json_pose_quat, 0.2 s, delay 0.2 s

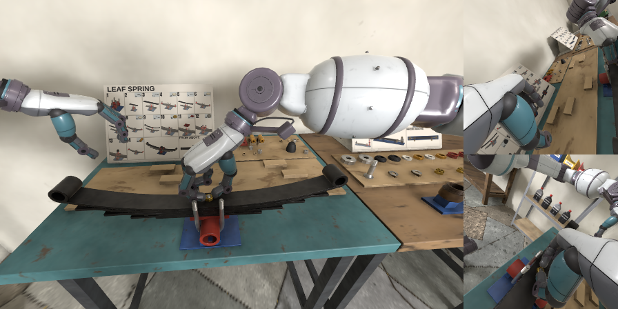R 575 28 96, -2 7 -100, -30 95 7, 2, tips 25 41 133, 27 74 136, 9 54 85. L 718 298 169, 17 -20 -97, -63 73 -26, 57, tips 21 -19 153, 30 -97 155, 6 -96 155. Base. Head -4 31. Camera 270 -6 392, 85 -6 -52, -7 -100 0
{"right": {"position": [0.575, 0.028, 0.096], "rotation": [0.006, 0.153, -0.988, -0.035], "gripper": 0.002, "thumb": [0.025, 0.041, 0.133], "index": [0.027, 0.074, 0.136], "middle": [0.009, 0.054, 0.085]}, "left": {"position": [0.718, 0.298, 0.169], "rotation": [0.046, -0.345, 0.929, -0.124], "gripper": 0.057, "thumb": [0.021, -0.019, 0.153], "index": [0.030, -0.097, 0.155], "middle": [0.006, -0.096, 0.155]}, "base": [0.000, 0.000, 0.000], "head": [-0.070, 0.542]}

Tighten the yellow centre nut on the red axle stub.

{"right": {"position": [0.574, 0.027, 0.095], "rotation": [0.002, 0.009, -0.999, -0.034], "gripper": 0.000, "thumb": [0.026, 0.057, 0.126], "index": [0.030, 0.057, 0.126], "middle": [0.009, 0.055, 0.080]}}
